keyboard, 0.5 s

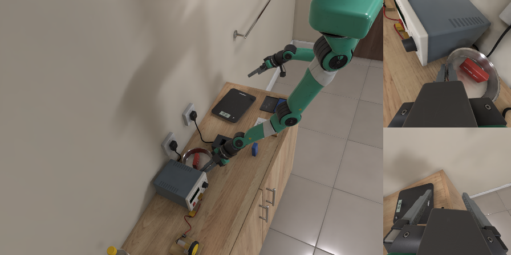R 153 1182 1341, -68 69 27, 66 42 62, 80. L -164 1246 774, -77 61 -21, -48 -33 81, 6. Base. Camera 2075, -13 76 64, 98 17 0

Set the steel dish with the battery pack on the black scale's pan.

L> d39 r57 w55 i1 e9 x6
